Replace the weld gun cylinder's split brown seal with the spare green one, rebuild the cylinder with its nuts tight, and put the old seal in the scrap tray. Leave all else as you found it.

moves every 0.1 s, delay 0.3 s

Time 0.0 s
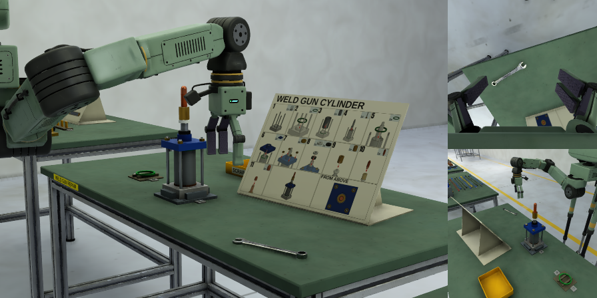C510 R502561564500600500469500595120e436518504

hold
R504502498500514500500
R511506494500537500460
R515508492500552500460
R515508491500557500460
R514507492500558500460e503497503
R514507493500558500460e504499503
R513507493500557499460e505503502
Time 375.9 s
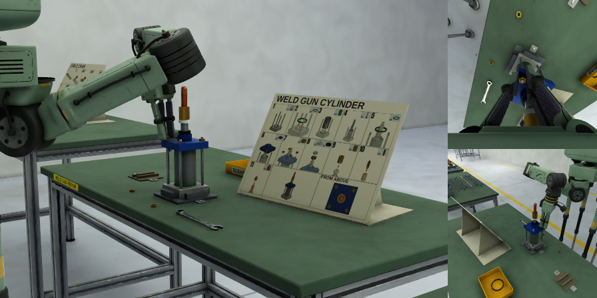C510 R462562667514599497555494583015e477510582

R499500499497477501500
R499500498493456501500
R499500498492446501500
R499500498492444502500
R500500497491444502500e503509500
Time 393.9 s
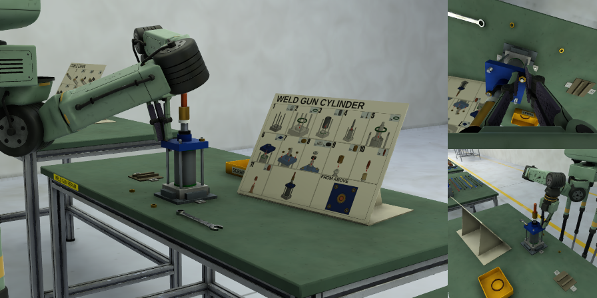C510 R462562665514599497432512573012e479515582

R500501503509556499500e500500502
R501501503509556499500e501502502
R501501503508552499510
R501501502505533499506
R500501501503513499500
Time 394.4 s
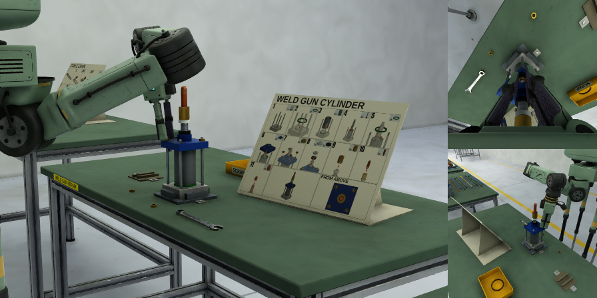C510 R461562667515599497529498596012e477510582

hold
R500501500500497500500
R500501500497480500500
R500501499494463500500
R500501498493454501500
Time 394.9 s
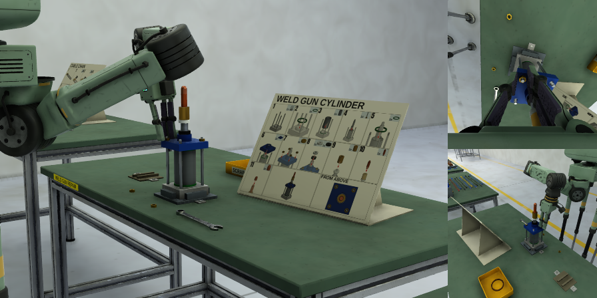C510 R462562667514599498565493576019e476508582

R500501497493453501500
R500500497493452501500
R501500498494456501488
R500500499496472501500
R500500499498490500500
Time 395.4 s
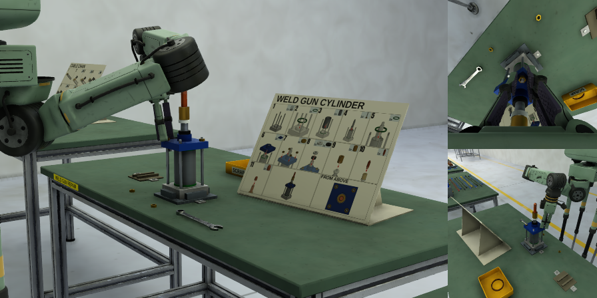C510 R461562666515599497501502600019e478514582

hold
hold
hold
R500502500500504500500
R500502501503520500500
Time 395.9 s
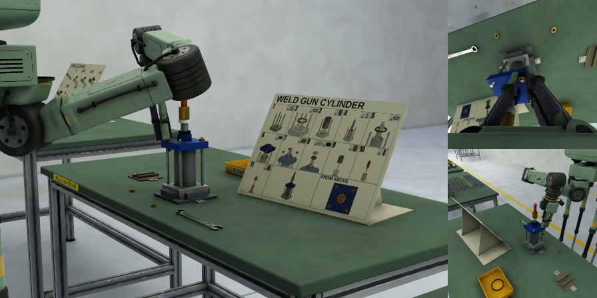C510 R462562666515599498467507594013e480519583

R500502502505537499500
R500502503507546499500
R500501503507548499500
R501501503507548499500
R501501502507546499500
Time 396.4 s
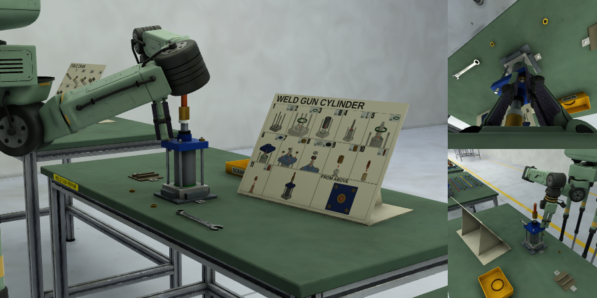C510 R461562666515599497501503600012e479516583

R501501502505530499500
hold
hold
hold
hold
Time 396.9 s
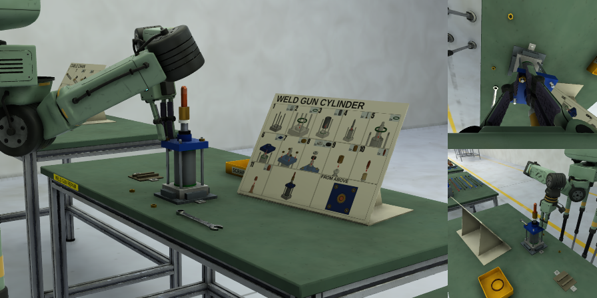C510 R462562667514599497564493577013e476509582

R500501500501500499510
R500501500501500499506
hold
hold
R500501500499497500500
R500501499497481501500
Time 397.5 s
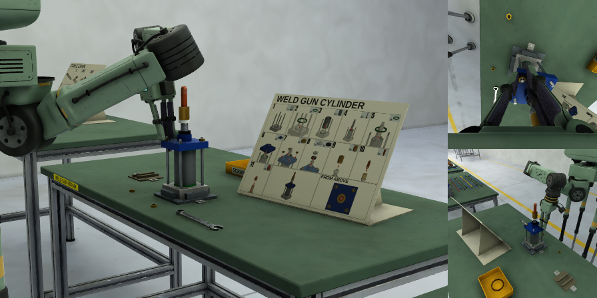C510 R462562667515599498564492576018e476508582

R499501499494463501500
R499501498493453501500
R500501498493453501500
R501500497493453501500
R501500497493456501488
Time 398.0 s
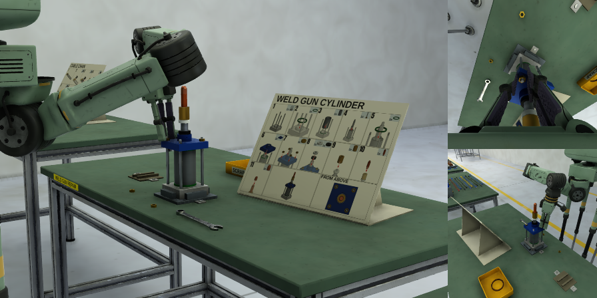C510 R461562667514599497534497594019e477511582

R500500499496471500500
hold
R500501499499498500500
hold
hold
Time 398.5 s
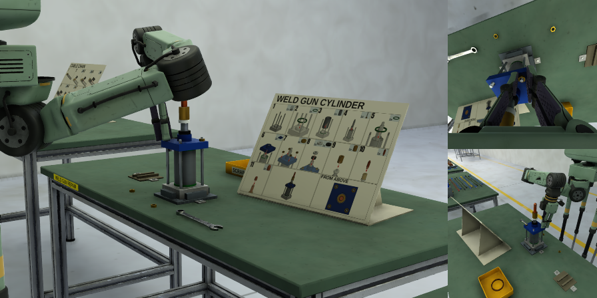C510 R462562666515599498467507594015e480519583

R500501500500503500500
R499501501502512500500
R499501501503519499500
R500501501502515499500
hold
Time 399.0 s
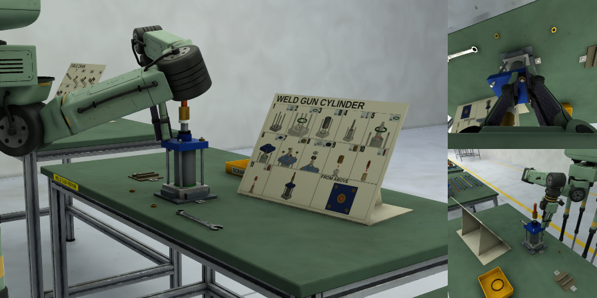C510 R462562666514599497469507595013e480519583

hold
R500501500500501500510
R500501500500501500506
hold
hold
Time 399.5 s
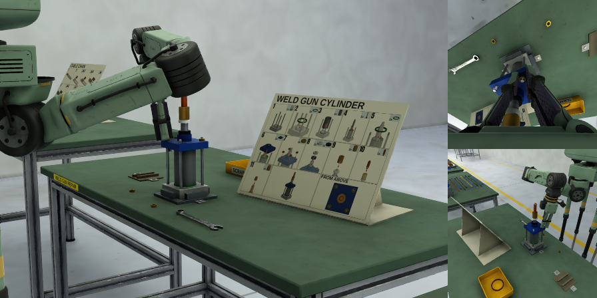C510 R461562666515599497485505599014e479517583

R499499500
R497494501
R493489502500500500505
R485494503
R477506504
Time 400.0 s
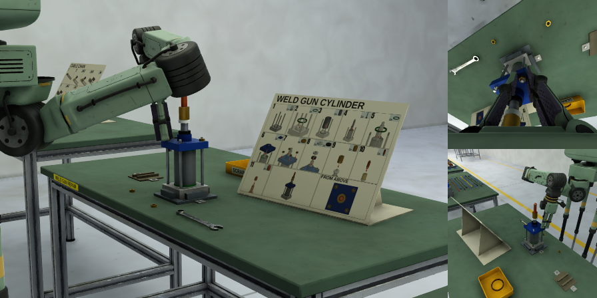C510 R461562666515599497485505599019e479517583

R474520507500500501500
R475531511500500502500
R477538515500501503500
R477543517499501504500
R476542518498501507500
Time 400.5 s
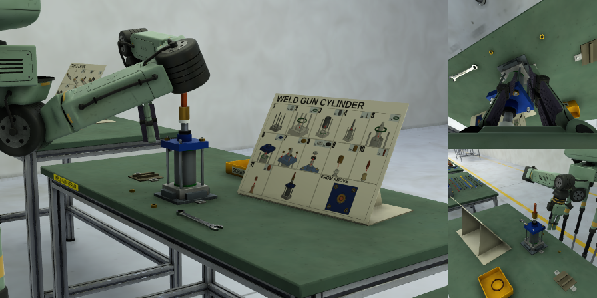C510 R451565669514599497485505599024e479515588

R475539518498501510500
R479538514498501509500
R486534509498501507500
R493521504
hold
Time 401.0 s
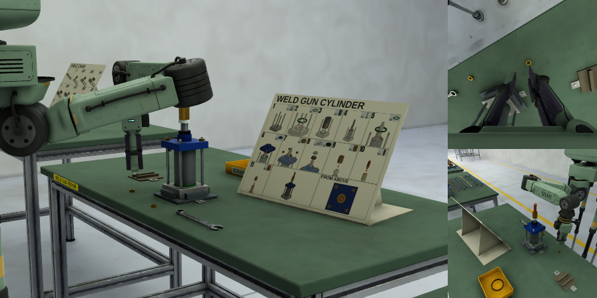C510 R439587678503600494487507599024e481525602

R499500500
R500500500
hold
hold
hold
hold
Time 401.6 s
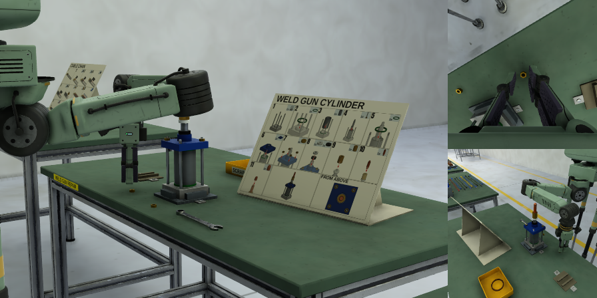C510 R436594679498600492487508599024e482531606

hold
R500507500500498500500
R500514501499496500500
R500516501
R500512500
hold
R500502500
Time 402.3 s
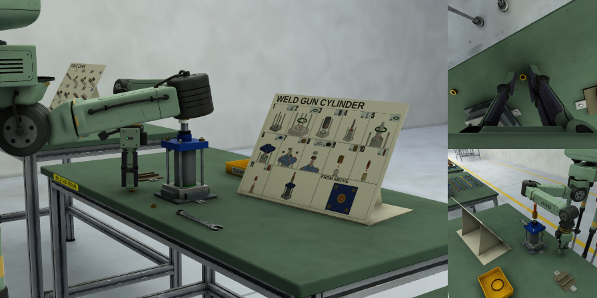C510 R436598680499600491483508598024e482533606

R500502500500500500485
hold
hold
R500502499499500501500
R500501499
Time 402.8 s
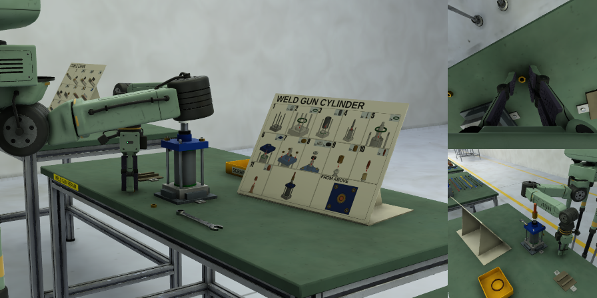C510 R436600680499600492483508598023e482534607

hold
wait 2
R502489500
R505475500
R514463500
R523458499
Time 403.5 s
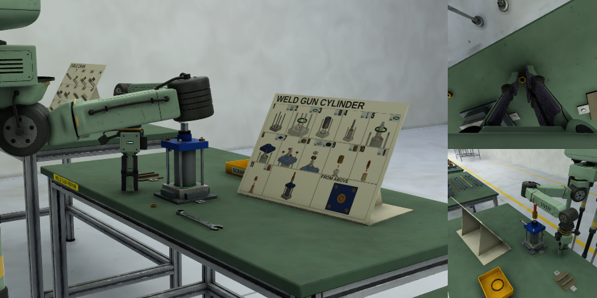C510 R436600680498600491483508598013e482534607

R530456500
R533456501499500500500
R532457502498500500500
R532457503497500500500
R535458502497500500500
